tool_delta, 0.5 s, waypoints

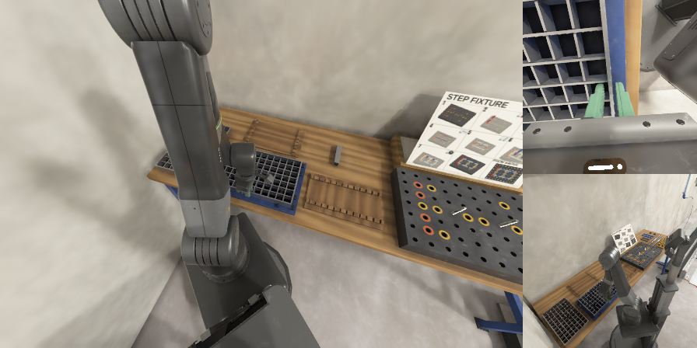R -53 630 362, 0 100 -1, -31 -1 -95, 16. Base. Head -32 54. Camera 659, 0 81 58, 100 0 0

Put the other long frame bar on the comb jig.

R492494446500500500503 B500500500
